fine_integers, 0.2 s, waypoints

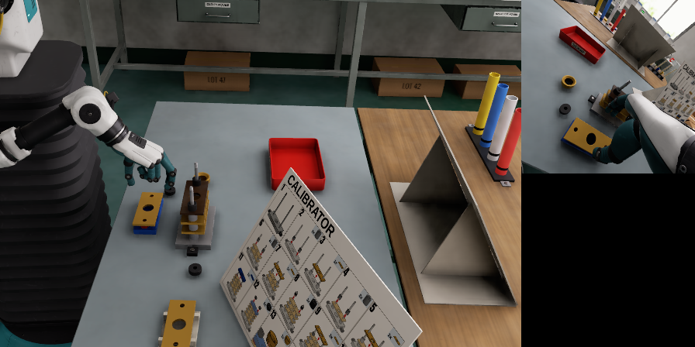R 346 -292 907, 0 0 -100, 99 -10 0, 69, tips 15 5 124, 24 89 125, 6 89 126, -10 40 66, -22 40 59. Base. Camera 498 -1347 1683, 8 81 -58, 100 -8 3
34560,-29249,90650,23318,21021,2,6912,1502,474,12450,2374,8863,12543,603,8909,12578,-996,3983,6568,-2160,3960,5926,0,0,0

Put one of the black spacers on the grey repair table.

34730,-29228,91197,23358,21056,1,6896,1509,485,12452,2372,8922,12538,600,8908,12578,-997,3988,6569,-2150,3960,5931,1,1,0
